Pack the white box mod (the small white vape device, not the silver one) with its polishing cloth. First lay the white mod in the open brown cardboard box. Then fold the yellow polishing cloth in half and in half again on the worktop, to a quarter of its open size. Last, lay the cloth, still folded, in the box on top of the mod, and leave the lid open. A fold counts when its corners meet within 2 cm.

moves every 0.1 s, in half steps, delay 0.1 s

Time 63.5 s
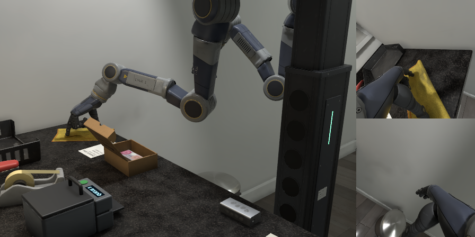C518 R527582646500600500436500577096t515488623i521606624m504606625r487607622l472604602e590584596 L420618571500600500599500517073t515513622i516394623m506456574r490460566l478461560e516584542

L510500502500470500500t500500501
L510500502500470500500t500498502
L510498502500468500500e495494524
L511500500500468500500
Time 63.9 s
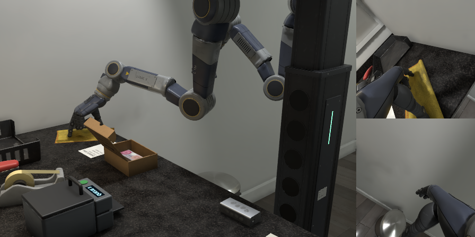C518 R527582646500600500436500577096t515488623i521606624m504606625r487607622l472604602e590584596 L422618572500600500593500537073t515513622i516394623m506456574r490460566l478461560e515583544

L510500502500470500500t500499501
L510500502500470500500
L510500502500470500500
L510500502498472499500
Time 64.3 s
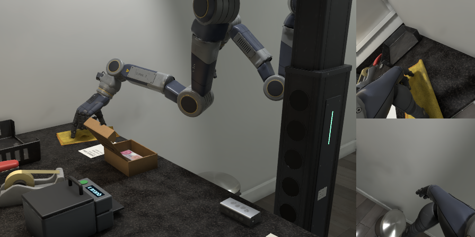C518 R527582646500600500436500577096t515488623i521606624m504606625r487607622l472604602e590584596 L424618572500600500580500561072t514512623i516394623m506456574r490460566l478461560e513582550

L508498501498476499500t501499500
L506496500500482500500
L504484500t502500500
L503468499499498502500t501498501i500503501
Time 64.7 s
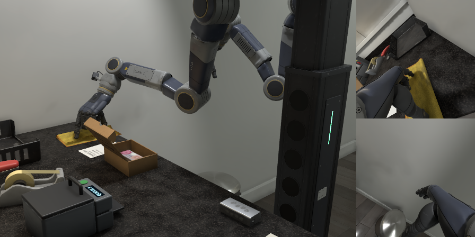C518 R527582646500600500436500577096t515488623i521606624m504606625r487607622l472604602e590584596 L425618573500600500569500572071t515511623i516394623m506456574r490460566l478461560e512580552

L506456502497502508500t500499501
L511454506496506516500t499495501i499505502
L514464507495508519500
L512476507495508519500t500495501i500505501
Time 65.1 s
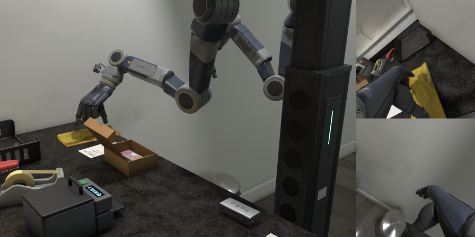C518 R527582646500600500436500577096t515488623i521606624m504606625r487607622l472604602e590584596 L426610573494600499570506571068t515509624i515397624m506456574r490460566l478461560e513581552

L511482506494506517500t500495501i500507501
L509486503495504513500t500499500i500501500
L506494502499502508500
hold
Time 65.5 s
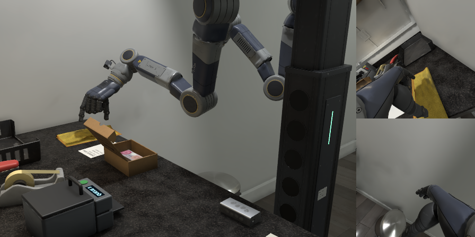C518 R527582646500600500436500577096t515488623i521606624m504606625r487607622l472604602e590584596 L428605574481598495572518567059t515503625i515404626m506456574r490460566l478461560e517583548

L501498498500500500500
hold
L501500498t500502500i500499500
L500504496501502496500
L495510492502506490500t500504500i500496499
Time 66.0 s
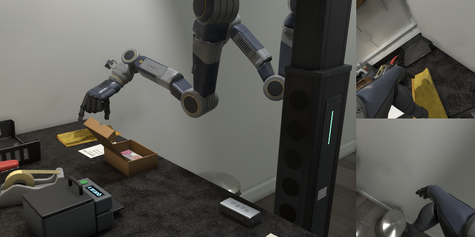C518 R527582646500600500436500577096t515488623i521606624m504606625r487607622l472604602e590584596 L428605574480598495572518567062t515505624i515401626m506456574r490460566l478461560e517583547

L490516488502510484500
L488520485503512482500t500503499i500496499
L488520485504512482500t500503499i500497499
L490520488504510482500
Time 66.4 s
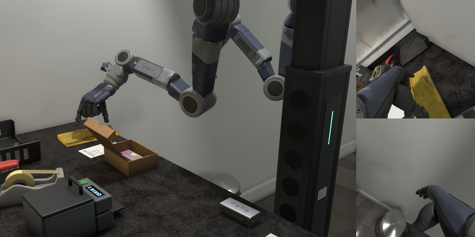C518 R527582646500600500436500577096t515488623i521606624m504606625r487607622l472604602e590584596 L426610572492600498578508562069t515510624i515396624m506456574r490460566l478461560e515582548

L493526491502508488500
L498530493502504494500
L501528496501502498500
L503522499
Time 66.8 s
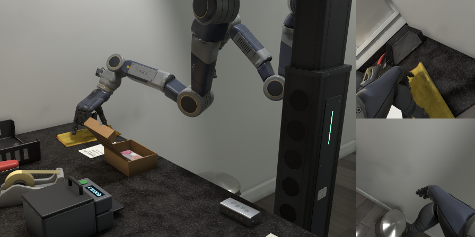C518 R527582646500600500436500577096t515488623i521606624m504606625r487607622l472604602e590584596 L425615570500600500581500558071t515512623i515396624m506456574r490460566l478461560e514582548

L504512501500498500500
L505502504500496500500
L505500504500494500500
L505500504500494500500i500499500
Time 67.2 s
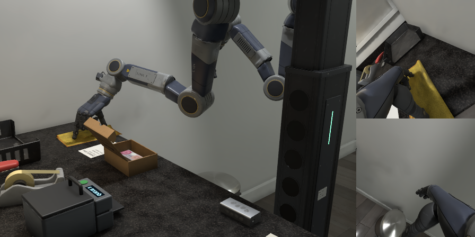C518 R527582646500600500436500577096t515488623i521606624m504606625r487607622l472604602e590584596 L425618571500600500581500559071t515512623i515395624m506456574r490460566l478461560e514582548

L507500505500496500500i501499500
L508500503500496500500i501499500
L506500502500494500500
L505500504500494500500
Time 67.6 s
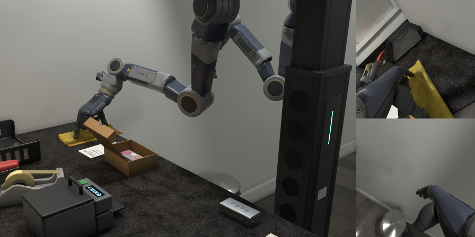C518 R527582646500600500436500577096t515488623i521606624m504606625r487607622l472604602e590584596 L426618571500600500579500562072t515512623i516394624m506456574r490460566l478461560e514582548

L505500504500496500500t501501500
L506496502500496500500
L504484501
L502468501499498502500t500499500i500501500
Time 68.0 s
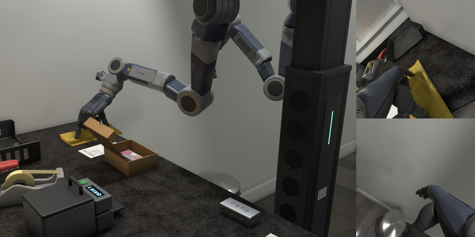C518 R527582646500600500436500577096t515488623i521606624m504606625r487607622l472604602e590584596 L427618572500600500576500565073t516513623i516394623m506456574r490460566l478461560e514582550

L506456502499502508500t500492502i500508502m500500499r500500499l501500499
L511454504496504516500t499495501i499503501m499500500r500500501l501500500
L515464506495504519500t499496501i499503501m500500501
L514474507496506522500t500497500i500503500m500500501r500500501
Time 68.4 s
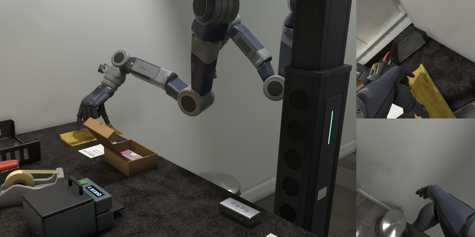C518 R527582646500600500436500577096t515488623i521606624m504606625r487607622l472604602e590584596 L428609573492600498577507564066t515508624i515398625m506456574r490460566l479461559e516583548

L511482506495506519500t500497501i500507501m501500500r500500499
L508488503497504514500t500498500i500501500r500500499
L506494502t500497501i500505501m500500499
L502496501499500502500t500491502i500511502m500500497r500500497l500500498
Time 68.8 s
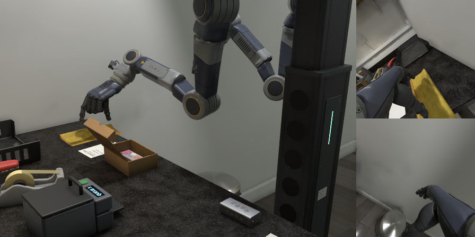C518 R527582646500600500436500577096t515488623i521606624m504606625r487607622l472604602e590584596 L429605574480598496577519561061t515505624i515403626m507456574r490460566l479461560e519584544

Lt500501500i500501500m499500500r500500501l500499500
Lt500498500i500503500m500500499r500500499l500500499
L503500499t500493501i500508501m500500497r500500497l500500498
Lt500503499i500494499m500500501r500500501l500500501
